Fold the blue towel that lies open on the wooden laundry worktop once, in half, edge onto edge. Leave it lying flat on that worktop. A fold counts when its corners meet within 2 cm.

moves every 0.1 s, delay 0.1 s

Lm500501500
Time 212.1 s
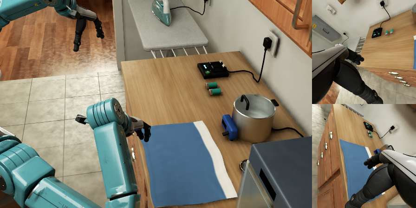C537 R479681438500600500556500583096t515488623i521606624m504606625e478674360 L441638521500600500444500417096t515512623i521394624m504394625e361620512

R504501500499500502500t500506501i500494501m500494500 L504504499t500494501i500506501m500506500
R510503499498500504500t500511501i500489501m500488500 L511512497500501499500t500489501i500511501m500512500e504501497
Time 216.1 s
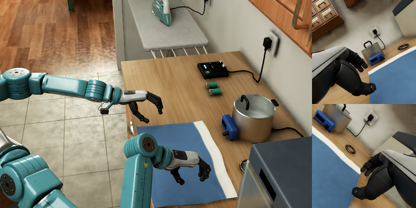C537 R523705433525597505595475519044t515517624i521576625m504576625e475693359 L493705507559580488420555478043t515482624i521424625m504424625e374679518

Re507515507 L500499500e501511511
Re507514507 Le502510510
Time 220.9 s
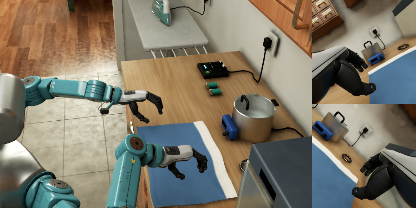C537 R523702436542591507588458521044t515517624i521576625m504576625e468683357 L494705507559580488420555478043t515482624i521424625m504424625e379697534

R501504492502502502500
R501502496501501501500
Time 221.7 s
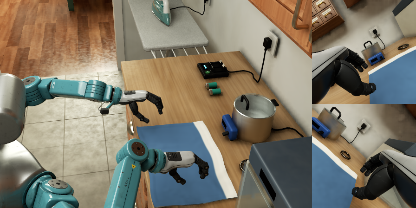C537 R523704433540591508590459518044t515517624i521576625m504576625e465683354 L494705507559580488420555478043t515482624i521424625m504424625e379697534

R500499500e499508502 Le501503503
R500499500e498511502 L500499500e502505504
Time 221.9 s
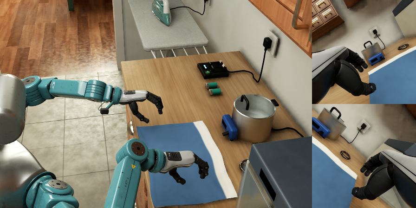C537 R523704433540591508590459518044t515517624i521576625m504576625e465684354 L494705507559580488420555478043t515482624i521424625m504424625e379697534

Re497512503 Le503506504
Re497513504 Le504508505
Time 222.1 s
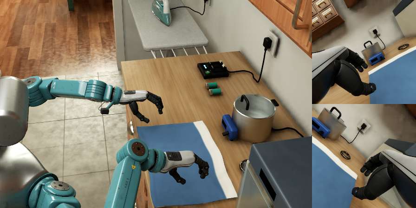C537 R523704433540591508590459518044t515517624i521576625m504576625e464686355 L494705508559580488420555477043t515482624i521424625m504424625e380698535

Re497515505 Le504509505
Re497515505 Le505509505
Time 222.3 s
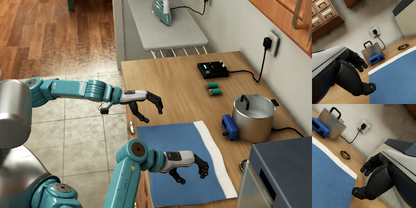C537 R523704433540591508590459518044t515517624i521576625m504576625e464689356 L494705508559580488420555478043t515482624i521424625m504424625e381700536

Re498515505 Le505509504
R500500500e498514505 Le504508504
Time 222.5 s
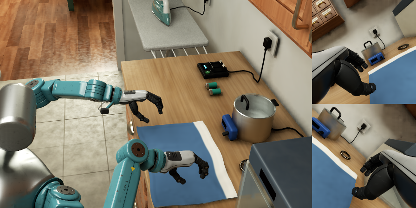C537 R523704433540591508590459518044t515517624i521576625m504576625e463693357 L494705508559580488420555478043t515482624i521424625m504424625e382703537

Re498511505 L500501500e504508503
R500501500e499509504 Le503507503
